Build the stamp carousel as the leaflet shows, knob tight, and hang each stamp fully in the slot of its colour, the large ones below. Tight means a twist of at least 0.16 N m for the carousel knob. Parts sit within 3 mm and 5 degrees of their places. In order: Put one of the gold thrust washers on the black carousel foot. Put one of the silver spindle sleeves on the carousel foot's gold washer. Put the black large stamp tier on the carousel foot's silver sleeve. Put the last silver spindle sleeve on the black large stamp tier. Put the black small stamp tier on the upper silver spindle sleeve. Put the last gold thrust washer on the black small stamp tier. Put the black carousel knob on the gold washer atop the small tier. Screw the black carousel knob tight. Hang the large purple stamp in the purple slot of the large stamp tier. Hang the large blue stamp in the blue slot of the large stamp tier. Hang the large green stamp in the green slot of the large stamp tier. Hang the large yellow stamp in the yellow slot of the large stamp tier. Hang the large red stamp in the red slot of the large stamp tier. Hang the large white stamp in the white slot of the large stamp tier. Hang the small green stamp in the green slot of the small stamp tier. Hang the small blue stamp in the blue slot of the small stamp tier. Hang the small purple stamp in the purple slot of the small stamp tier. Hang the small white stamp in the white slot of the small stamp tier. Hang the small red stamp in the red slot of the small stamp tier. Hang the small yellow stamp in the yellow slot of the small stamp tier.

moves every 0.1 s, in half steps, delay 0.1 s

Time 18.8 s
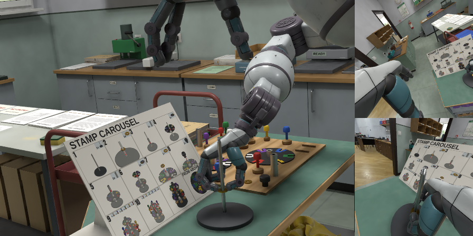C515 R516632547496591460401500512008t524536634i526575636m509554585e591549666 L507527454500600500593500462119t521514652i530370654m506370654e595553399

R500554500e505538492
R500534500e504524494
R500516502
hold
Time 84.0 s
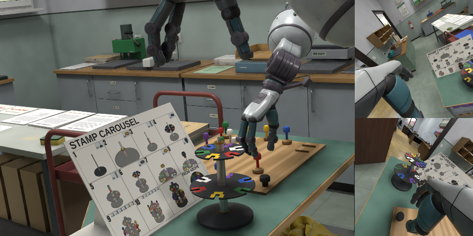C515 R550618593500600500414500449047t522523653i533591655m509591654e620510697 L507527454500600500593500462119t521514652i530370654m506370654e595553399

Rt500502500i500499500
Rt500504500i500498500m500499500
R502506500t500501500i500501500m500501500
R502532494i500501500
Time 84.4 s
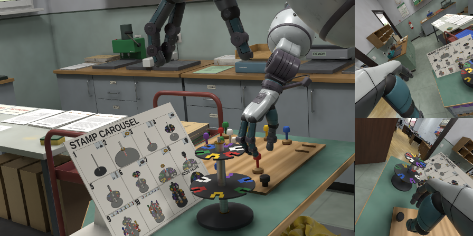C515 R550618593500600500414500449042t522527653i533589654m509589654e620510697 L507527454500600500593500462119t521514652i530370654m506370654e595553399

R505560486
R507580482e480568495
R505580486
R503566492
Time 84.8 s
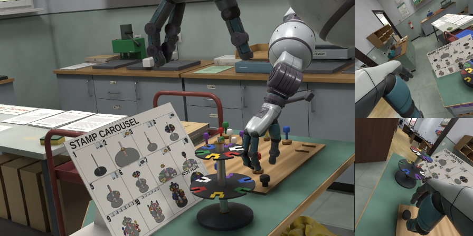C515 R551630590500600500414500449044t521526653i533590654m509590654e617519696 L507527454500600500593500462119t521514652i530370654m506370654e595553399

R504550496
R502524498
hold
hold
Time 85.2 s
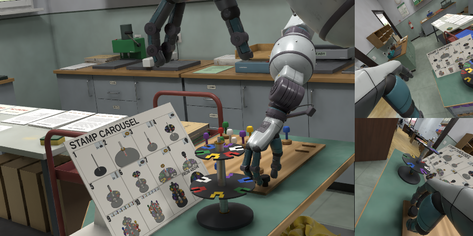C515 R552638590500600500414500449044t521526653i533590654m509590654e616529696 L507527454500600500593500462119t521514652i530370654m506370654e595553399

hold
hold
hold
R498500500
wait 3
R500502500t500504500i500497500m500497500
R500504500t500507500i500493500m500493500
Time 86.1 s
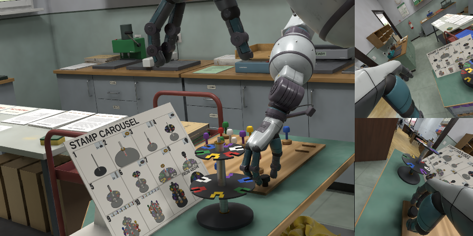C515 R551638590500600500414500449044t521526653i533590654m509590654e616529695 L507527454500600500593500462119t521514652i530370654m506370654e595553399

Rt500510500i500490500m500490500
Rt500510500i500489500m500489500
Rt500503500i500499500m500499500
Rt500506498i500499499m500499499
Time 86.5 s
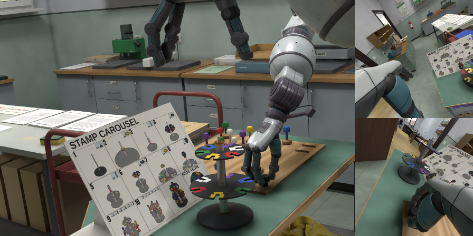C515 R551639590500600500414500449026t522534653i534581655m509581655e616529695 L507527454500600500593500462119t521514652i530370654m506370654e595553399

Rt501511497i499498499m499498498
R500496500t501510497i499496499m499496498
R500470500t501509498i499494499m500494498e500470500
R500436500e504442502
